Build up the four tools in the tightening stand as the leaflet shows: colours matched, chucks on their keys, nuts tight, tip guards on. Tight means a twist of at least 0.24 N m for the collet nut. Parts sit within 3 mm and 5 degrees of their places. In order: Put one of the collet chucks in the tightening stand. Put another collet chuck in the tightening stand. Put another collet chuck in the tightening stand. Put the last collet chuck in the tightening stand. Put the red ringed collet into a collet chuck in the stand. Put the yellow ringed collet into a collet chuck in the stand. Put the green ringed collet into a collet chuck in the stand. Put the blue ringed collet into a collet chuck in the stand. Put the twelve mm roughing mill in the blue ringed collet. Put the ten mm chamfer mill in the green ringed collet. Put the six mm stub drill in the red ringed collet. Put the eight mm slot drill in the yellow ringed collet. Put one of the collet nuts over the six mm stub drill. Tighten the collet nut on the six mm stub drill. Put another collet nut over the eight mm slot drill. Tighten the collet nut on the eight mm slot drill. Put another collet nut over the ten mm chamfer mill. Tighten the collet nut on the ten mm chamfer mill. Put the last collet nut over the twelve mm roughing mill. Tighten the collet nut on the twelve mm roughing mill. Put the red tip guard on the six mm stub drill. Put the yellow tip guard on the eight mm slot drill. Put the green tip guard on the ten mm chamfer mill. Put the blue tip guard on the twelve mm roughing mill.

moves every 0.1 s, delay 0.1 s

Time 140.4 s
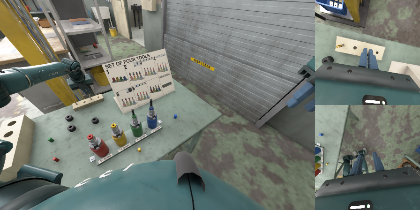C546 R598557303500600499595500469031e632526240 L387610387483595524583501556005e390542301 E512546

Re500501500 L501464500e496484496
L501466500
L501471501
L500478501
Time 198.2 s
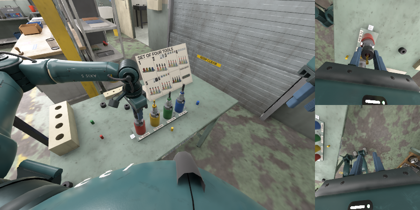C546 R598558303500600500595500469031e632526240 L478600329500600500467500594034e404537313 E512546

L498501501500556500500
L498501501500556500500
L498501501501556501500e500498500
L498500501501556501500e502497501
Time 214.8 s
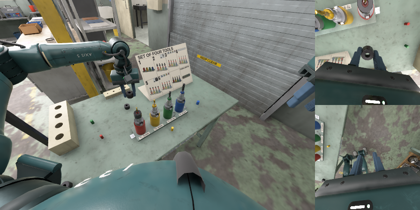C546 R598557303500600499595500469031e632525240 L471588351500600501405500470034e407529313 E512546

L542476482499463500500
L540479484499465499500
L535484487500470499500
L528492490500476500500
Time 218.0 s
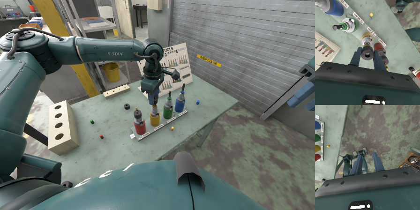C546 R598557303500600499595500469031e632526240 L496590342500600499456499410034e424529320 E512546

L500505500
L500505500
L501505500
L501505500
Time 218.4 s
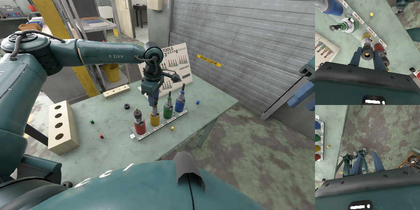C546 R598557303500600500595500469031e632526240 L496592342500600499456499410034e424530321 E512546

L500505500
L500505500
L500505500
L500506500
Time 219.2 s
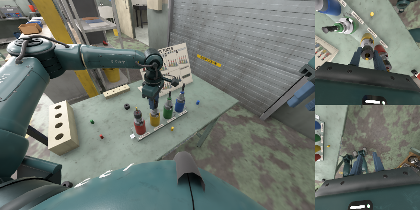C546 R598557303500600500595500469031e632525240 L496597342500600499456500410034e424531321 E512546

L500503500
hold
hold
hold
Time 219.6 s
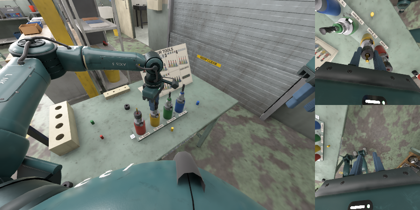C546 R598558303500600499595500469031e632526240 L497599342500600499456500410034e425532321 E512546

L499501501
L499503501
hold
L500500500
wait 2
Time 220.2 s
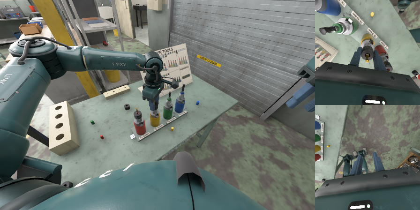C546 R598558303500600500595500469031e632526240 L497599342500600500456500410034e425532321 E512546

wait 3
L500500501500518500500
L500500500500537500500
L500501500500549500500
L499501500500554500500
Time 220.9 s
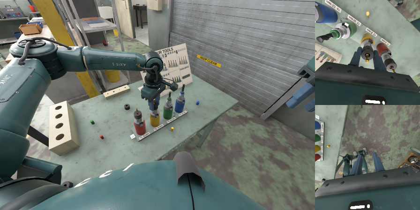C546 R598558303500600500595500469031e632526240 L497599342500600499421500438034e425533321 E512546

L499501500499555500500
L499501500499555500500
L499501500500556500500e501499500
L499501500500556500500
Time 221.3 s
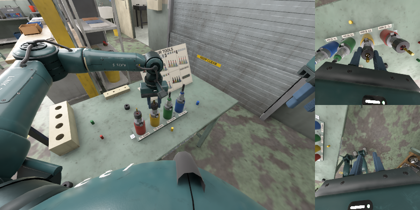C546 R598558303500600500595500469031e632526240 L496599341500600499400500505034e425534321 E512546

L499501500500556500500
L499501500500556500500
L499501500500556500500
L499501500500556500500
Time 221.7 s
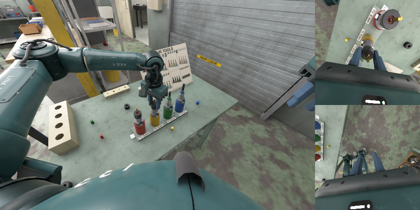C546 R598557303500600500595500469031e632526240 L496598341499600500444500583034e425534321 E512546

L499501500500556500500e500499500
L499501500499556500500e500498500
L499501500499556500500
L499501500500556500500
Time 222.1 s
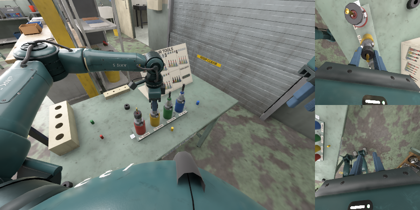C546 R598558303500600500595500469031e632526240 L496599341499600500523500597034e425535321 E512546

L499501500500555500500
L499501500499555501500
L499501500499556501500
L499501500500556500500
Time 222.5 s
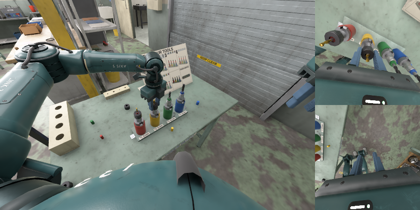C546 R598558303500600499595500469031e632526240 L496599342499600500581500558034e424536321 E512546

L499501500500556500500e500499500
L499502500499556501500e500498500
L499502500499556501500e500499500
L500501500499555501500
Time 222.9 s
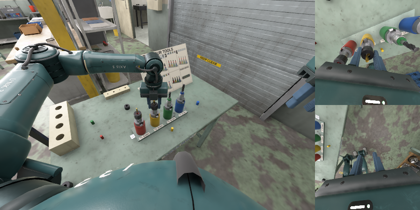C546 R598558303500600500595500469031e632526240 L496599342500600501598500479034e424536321 E512546

L500501500500551501500
L500502500500544500515
L500502500500527500508
hold
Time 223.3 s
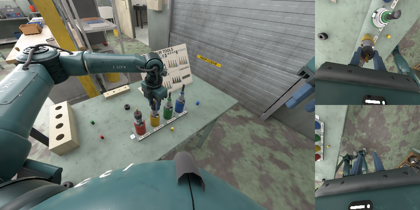C546 R598558303500600499595500469031e632526240 L496600342500600500562500422041e424537321 E512546

hold
L500499500500496500500
L500499500500479500500
L500500501500460500500
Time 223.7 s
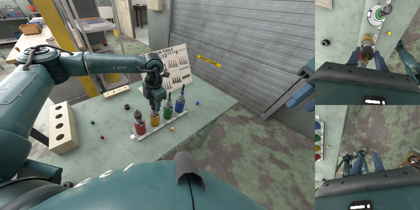C546 R598558303500600499595500469031e632526240 L496600342500600500564500423042e424537321 E512546

L500500501500449500500
L500500500501445500500e501496500
L500500500501444500500
L500499500500444500500
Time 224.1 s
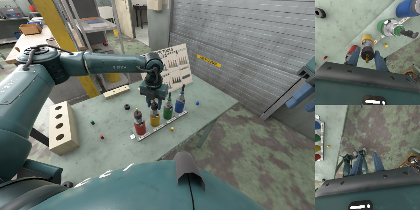C546 R598558303500600499595500469031e632526240 L496599342500600501599501487042e424536321 E512546

L500499500500443500500
L500501500500443500500
L500501499500444500500
L500500499500444500500e500496500
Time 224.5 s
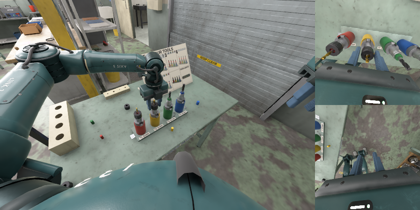C546 R598557303500600500595500469031e632526240 L495599342499600500576501565042e425536321 E512546

L500499500501444500500
L500499500501443500500
L499501500500443500500
L499501500500444500500
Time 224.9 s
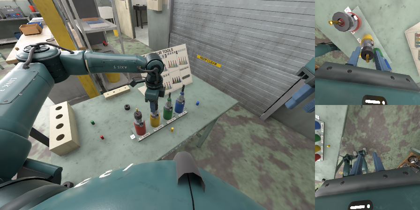C546 R598559303500600499595500469031e632526240 L496600341499600500492500600042e425536321 E512546

L500500500500444500500
L500500500501443500500e501496500
L500500500501443500500e501495500
L500500500500444500500e501497500
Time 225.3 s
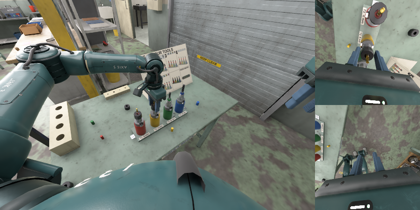C546 R598558303500600499595500469031e632526240 L496600341499600500428499569042e425535321 E512546

L500500500500444500500
L500500500500444500500
L501499500500444500500
L501499500500443500500
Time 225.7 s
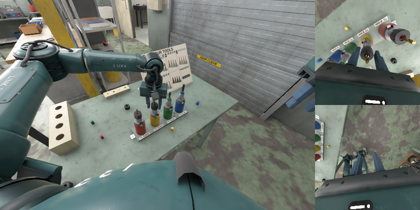C546 R598558303500600500595500469031e632526240 L496599341500600499401500483042e425534321 E512546

L500500500501443500500
L500500500501445500500e501496500
L500500500500452500500e501495500
L500500500500462500500
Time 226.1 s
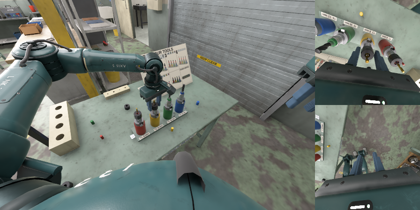C546 R598558303500600500595500469031e632526240 L497599342500600500436500423042e425533321 E512546

L500501500500478500500
L500500500500492500500
L500500500
L500500500500500500484
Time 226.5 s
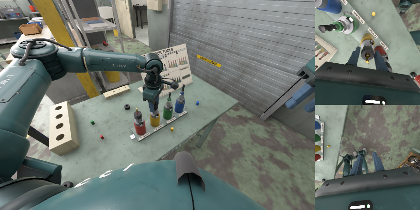C546 R598558303500600499595500469031e632526240 L496600342500600500460500408042e425533321 E512546

hold
hold
hold
hold
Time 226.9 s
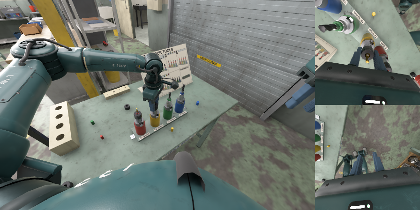C546 R598558303500600499595500469031e632526240 L496600342500600500460500408034e424533321 E512546

hold
L500500499499519500500
L500500499499538500500
L499500499500549500500
L499500499499554500500
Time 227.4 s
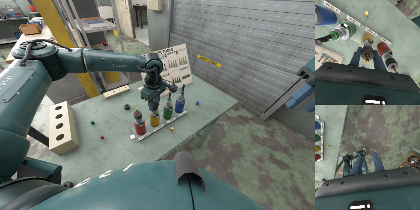C546 R598558303500600499595500469031e632526240 L496600342500600500424500435034e424534321 E512546

L499500499499556501500
L499500499500556501500
L499500499500556500500
L499500499499557501500e501499500
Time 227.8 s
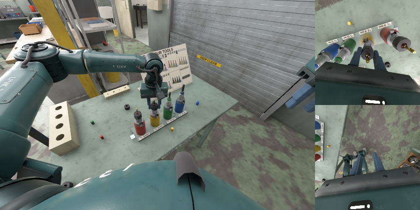C546 R598558303500600499595500469031e632526240 L496600341500600500401500512034e424535321 E512546

L499500499499557501500e501498500
L499500499499556501500e500500500
L499500499500556501500e500501500
L499500499500556501500e500501500
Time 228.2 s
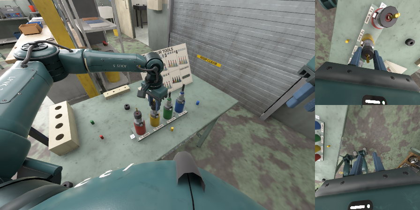C546 R598558303500600499595500469031e632526240 L496599341500600500442500582034e425535321 E512546

L499500499499557501500e500501500
L499500500499557501500
L498500500500556501500
L498500500500556500500
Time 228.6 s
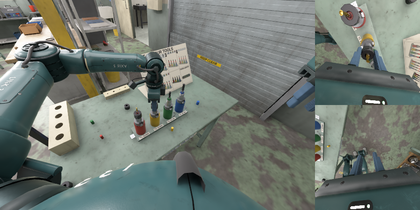C546 R598557303500600500595500469031e632526240 L496599341499600500532500595034e425535321 E512546

L498500500500556500500
L499500500500556501500e500498500
L499500500500556501500e501496500
L499500500500556501500
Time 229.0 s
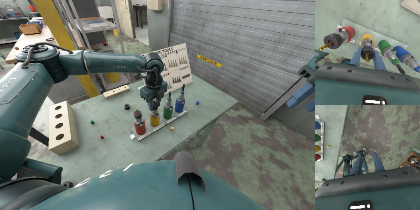C546 R598558303500600500595500469031e632526240 L496599341500600501587500550034e424535321 E512546

L499500500500557500500
L499500501499557500500
L499500501500556501500
L499500501500555501500
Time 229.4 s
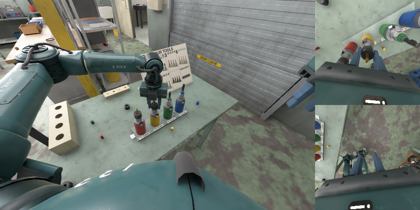C546 R598557303500600500595500469031e632526240 L496599342500600500595500469034e424536321 E512546

L500500501500552500500
L500500501500545500514
L500500501500527501508
L500500500500510501500
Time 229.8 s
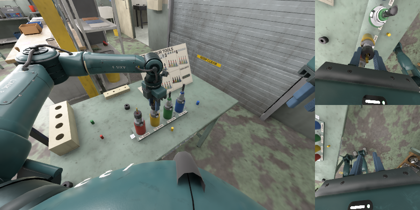C546 R598557303500600500595500469031e632526240 L496599342500600500560500420043e424537321 E512546

hold
L500500500500496500500
L500500500500479500500e500496500
L500500500500460500500
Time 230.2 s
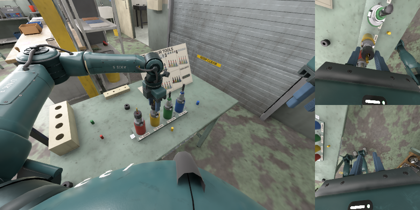C546 R598558303500600499595500469031e632526240 L496600342500600500568500427042e424537321 E512546

L500500500501448500500
L500501500501445500500
L500500500500444500500
L500500499500444500500e501497500
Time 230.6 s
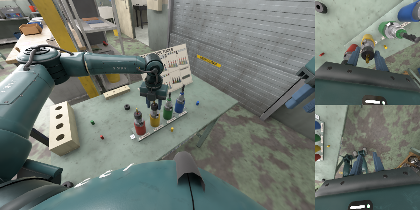C546 R598558303500600499595500469031e632526240 L495600342499600500600501507042e424537321 E512546

L500500500500443500500
L501499500501443500500
L500499500501444500500
L500500500500444500500
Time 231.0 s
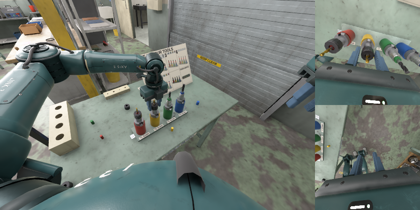C546 R598558303500600500595500469031e632526240 L495599341499600501570500572042e425536321 E512546

L499501500500443499500
L500500500501444500500e500497500
L500499500501444500500e501495500
L501499500500444500500e501497500
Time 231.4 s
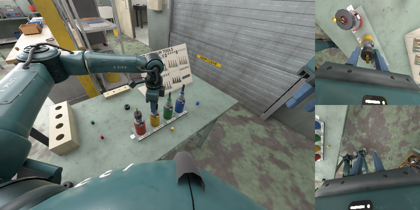C546 R598558303500600500595500469031e632526240 L496600341499600500493500600042e425535321 E512546

L500501499500443500500
L500500500500443500500
L500500500500444500500
L500500500500444500500
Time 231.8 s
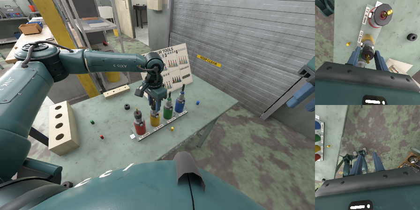C546 R598557303500600500595500469031e632526240 L496599341499600499422500562042e425535321 E512546

L500500500501444500500e501496500
L499500500501443500500
L500499500500443500500
L500500500500444500500
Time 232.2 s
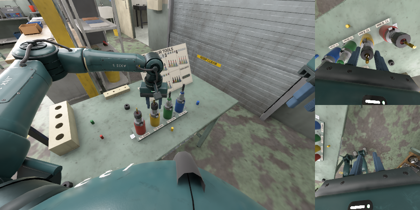C546 R598558303500600500595500469031e632526240 L496599341500600499404500473042e424534321 E512546

L500500500500444500500
L500500500500445500500
L500500500500451500500e501496500
L500500500500461500500
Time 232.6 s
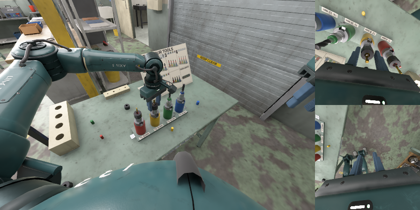C546 R598558303500600500595500469031e632526240 L496599342500600500448500415042e424533321 E512546

L500500500500478500500
hold
hold
L500500500500500500484
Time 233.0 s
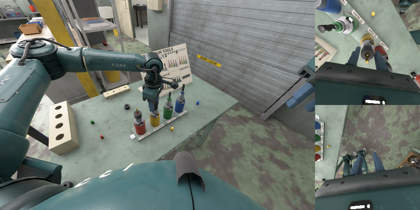C546 R598558303500600499595500469031e632526240 L496599342500600500459500409042e424533321 E512546

hold
hold
hold
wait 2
L500500500500519500490
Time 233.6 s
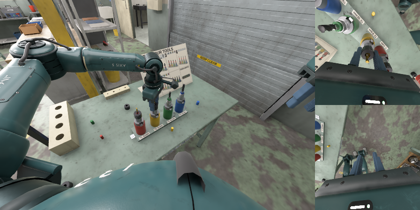C546 R598558303500600499595500469031e632526240 L496599342500600500459500409034e424533321 E512546

L500501499500538500500
L500501499500549500500
L500501499500553501500
L500501499499556501500
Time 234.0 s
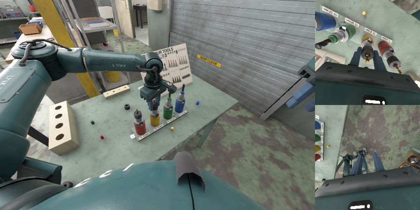C546 R598558303500600499595500469031e632526240 L496599342500600500412500453034e424534321 E512546

L499501499499556500500e500500500
L499501499499556500500e500499500
L499501499500556501500
L499501499500556501500
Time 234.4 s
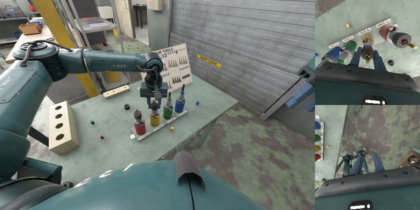C546 R598558303500600499595500469031e632526240 L496600341500600500406500533034e425534321 E512546

L499501499499557501500
L498501499499557501500
L498501499500556501500
L498501500500556501500
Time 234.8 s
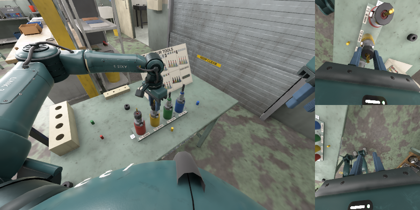C546 R598558303500600499595500469031e632526240 L496600341500600500452500588034e425536321 E512546

L498501500499556501500e500499500
L498501500500556501500e500498500
L498501500500556501500e500499500
L498501501500556501500e500501500
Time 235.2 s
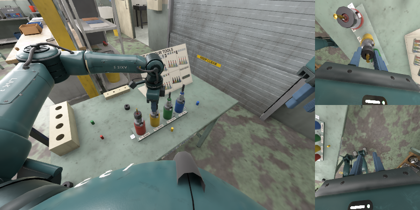C546 R598558303500600499595500469031e632526240 L496600341500600500542500591034e425536321 E512546

L498501501500556501500e500501500
L498501501500556501500e500501500
L498501501500556500500e500501500
L499501501500556500500
